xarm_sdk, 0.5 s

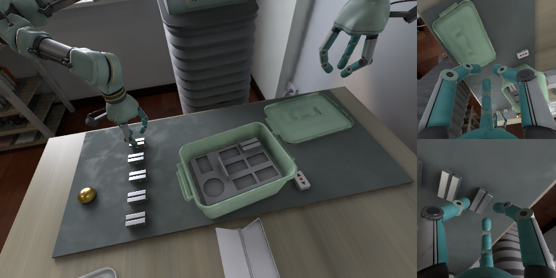R 352 -334 57, 0 0 -100, -100 10 0, 40, tips 0 -41 147, 19 11 147, -18 11 147. L 495 221 261, 0 0 -100, 99 12 0, 23, tips 0 20 146, 17 -10 146, -17 -10 146. Base. Camera 863 -173 554, -64 10 -76, 24 97 -7
right.set_servo_cartesian([352.4, -334.0, 56.9, 179.8, 0.1, -95.6])
right.set_gripper_position(238)
right.move_thumb(0.0, -41.1, 146.7)
right.move_index(18.6, 10.8, 146.9)
right.move_middle(-18.2, 10.5, 147.1)
left.set_servo_cartesian([495.0, 221.0, 260.9, 179.8, -0.1, 96.7])
left.set_gripper_position(140)
left.move_thumb(0.0, 19.6, 146.4)
left.move_index(17.3, -9.5, 146.3)
left.move_middle(-17.2, -9.8, 146.4)
base.move(0.0, 0.0, 0.0)

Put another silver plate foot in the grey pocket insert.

right.set_servo_cartesian([353.5, -336.1, 44.9, 179.8, 0.1, -95.6])
right.set_gripper_position(235)
right.move_thumb(0.0, -41.3, 146.7)
right.move_index(18.4, 10.7, 146.8)
right.move_middle(-18.5, 10.7, 147.2)
left.set_servo_cartesian([495.1, 220.9, 260.9, 179.8, -0.1, 96.7])
left.move_thumb(0.0, 19.5, 145.6)
left.move_index(17.2, -9.6, 146.3)
left.move_middle(-17.2, -10.0, 146.4)
base.move(-0.1, 0.0, 0.0)
